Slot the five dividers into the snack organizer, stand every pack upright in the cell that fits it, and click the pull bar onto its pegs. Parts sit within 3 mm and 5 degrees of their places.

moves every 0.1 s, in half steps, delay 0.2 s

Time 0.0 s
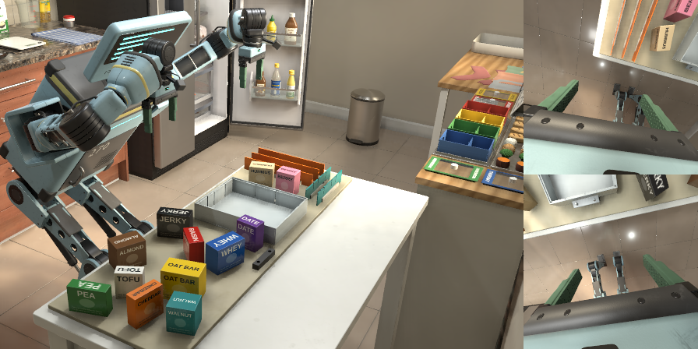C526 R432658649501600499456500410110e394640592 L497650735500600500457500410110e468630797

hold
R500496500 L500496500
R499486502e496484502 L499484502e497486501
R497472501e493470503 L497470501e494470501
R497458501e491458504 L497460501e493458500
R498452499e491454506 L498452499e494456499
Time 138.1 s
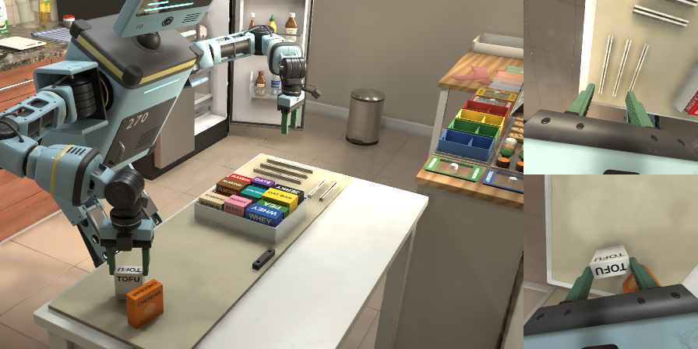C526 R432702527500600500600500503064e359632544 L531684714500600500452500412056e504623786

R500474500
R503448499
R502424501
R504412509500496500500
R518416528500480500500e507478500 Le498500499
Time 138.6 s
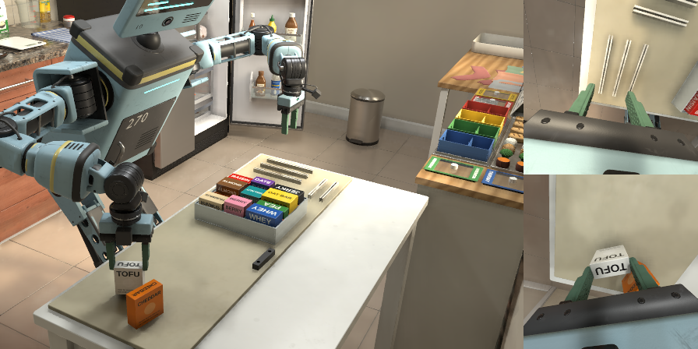C526 R433695527500600500600500503064e357631544 L531684714500600500452500412056e504623786

R533430549500460500500e525476497
R552456572500442500500e539476494
R561486588499430502500
R567496596500424500500
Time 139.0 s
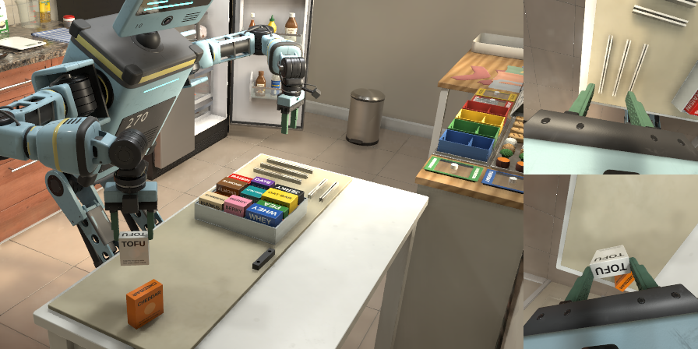C526 R437678534501600500597499523064e362626543 L531684714500600500452500412056e504623786

R568500599503424499500
R566500598501424498500e581476499
R566500595500424500500
R567498596501424498500
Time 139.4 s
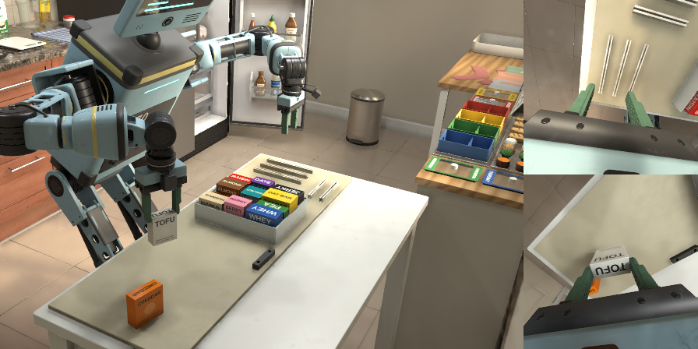C526 R452678555500600500569500572064e378622542 L531684714500600500452500412056e504623786

R568500599503424499500
R566500598500424500500
R566500595500424500500e602488529
R567500593500424500500e600484536
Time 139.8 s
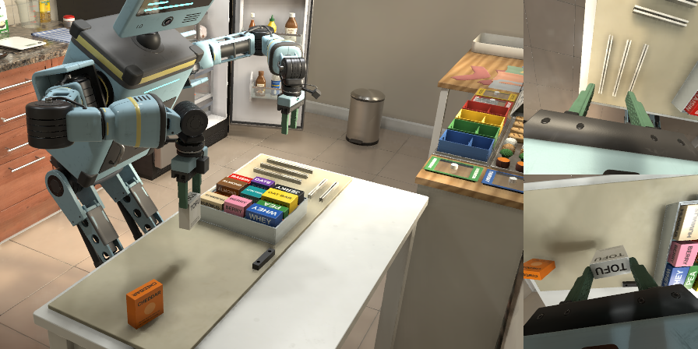C526 R466677577500600500518500598064e399619545 L531684714500600500452500412056e504623786

R566498595501424498500
R567498596501422498500
R567500596501422498500
R567500596501424498500
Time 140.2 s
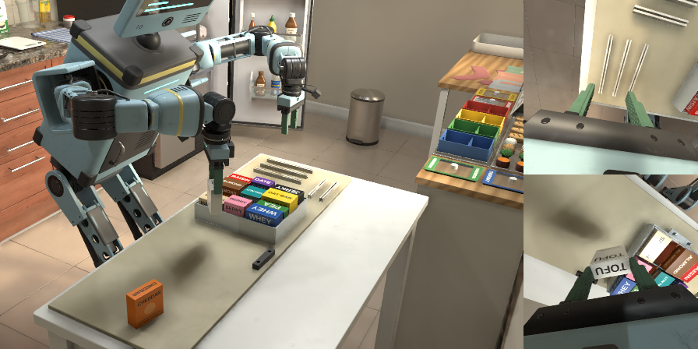C526 R480677597500600499461501592064e421617554 L531684714500600500452500412056e504624786

R562502593501428498500
R549506573501444498500e562504555
R535512550500460500500e539506539
R518508523501480498500e519504519
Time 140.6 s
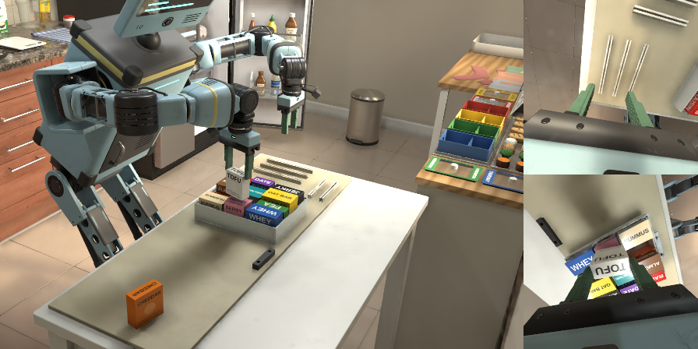C526 R493678616501600500422501563064e435619564 L531684714500600500452500412056e504624786

R506504506501494498500
hold
hold
R497516501
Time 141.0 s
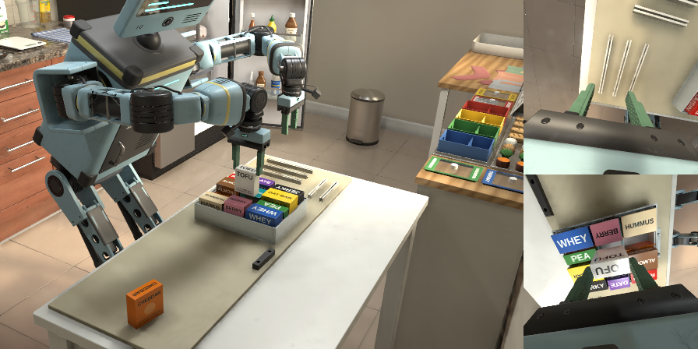C526 R497679622501600500412501547064e440619569 L531684714500600500452500412056e504624786

R497534501499498502500
R498544499
R500544500
R500538500
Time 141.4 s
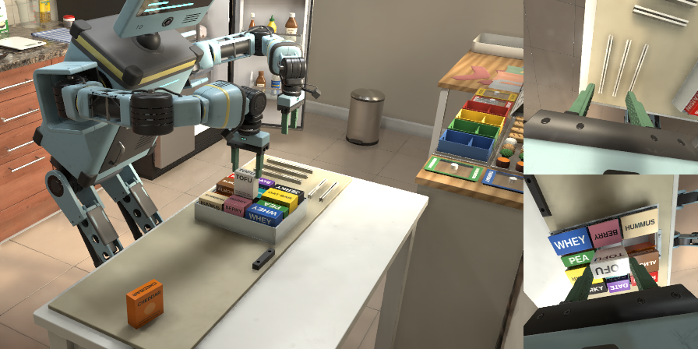C526 R497684622500600500411501546064e441622570 L531684714500600500452500412056e504624786

R500532500
R500536500
R500544500
R499540502
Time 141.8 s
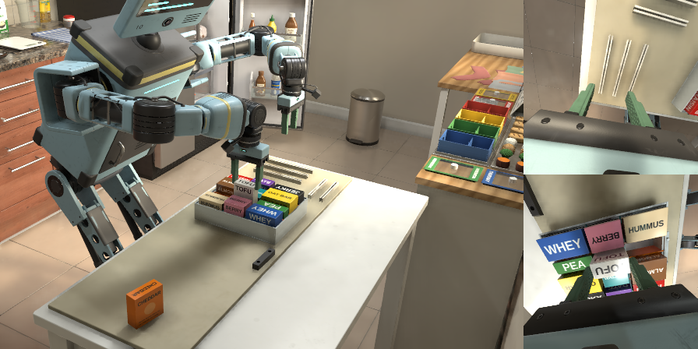C526 R497691622500600500411500546064e441626570 L531684714500600500452500412056e504624786

R500530500
R500516500
hold
hold
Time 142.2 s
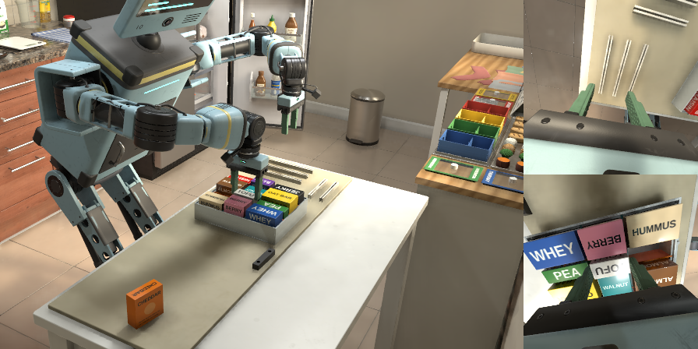C526 R497700622500600500411500546064e442631570 L531684714500600500452500412056e504624786

hold
R500500500500500500514
R500500500500500500508
hold
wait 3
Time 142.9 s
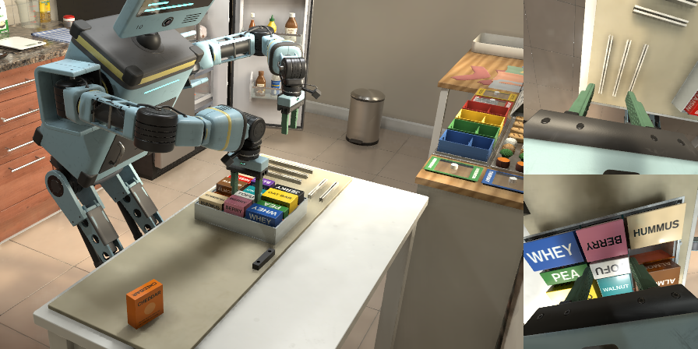C526 R497700622501600500411501546070e442631570 L531684714500600500452500412056e504624786

R500486500
R500462500
R492450483500502500474
R477456450e461470461
